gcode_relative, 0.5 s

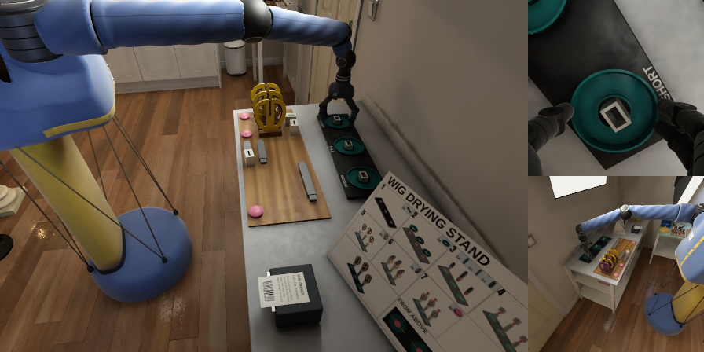R 1051 -214 841, 1 -2 -100, -57 82 -2, 106, tips 0 -67 177, 15 61 178, -15 62 178. Base. Camera 335 -1175 1556, 25 69 -68, 93 -37 -2

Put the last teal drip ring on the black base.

G91 G1 X-0.1 Y-0.9 Z2.0 A0.0 B0.0 C0.0 S113.3
M100 (thumb) 0.0 -19.4 -0.5
M100 (index) 0.0 16.1 0.0
M100 (middle) 0.0 15.5 0.0
